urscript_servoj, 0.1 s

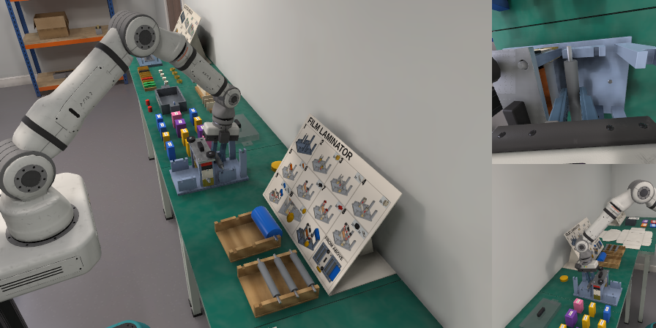R joints -19 50 87 6 54 111, 593 200 69, -20 2 -98, 97 -11 -20, 17. Torso joints 537. Base. Camera 205 -889 789, 35 76 -55, 90 -43 -3
servoj([-0.3265, 0.8766, 1.5197, 0.1058, 0.9346, 1.9344])
rq_move(216)
set_torso([0.537])
set_base([0.000, 0.000, 0.0000])

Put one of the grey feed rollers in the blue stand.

servoj([-0.3253, 0.8860, 1.5169, 0.1139, 0.9384, 1.9184])
rq_move(232)
